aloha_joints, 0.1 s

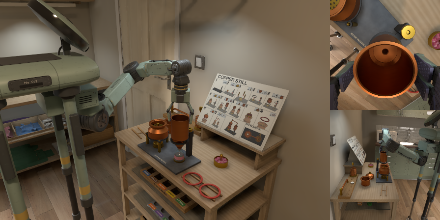R joints -29 113 69 111 -119 -100 45, 566 -223 242, 0 0 -100, 72 -70 0, 88. Torso joints 620. Base. Camera -121 -1011 715, 56 74 -38, 80 -61 0
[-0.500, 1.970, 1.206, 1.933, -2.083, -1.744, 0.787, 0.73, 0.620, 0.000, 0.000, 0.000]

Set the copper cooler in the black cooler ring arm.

[-0.499, 1.969, 1.208, 1.934, -2.081, -1.744, 0.786, 0.65, 0.620, 0.000, 0.000, 0.000]
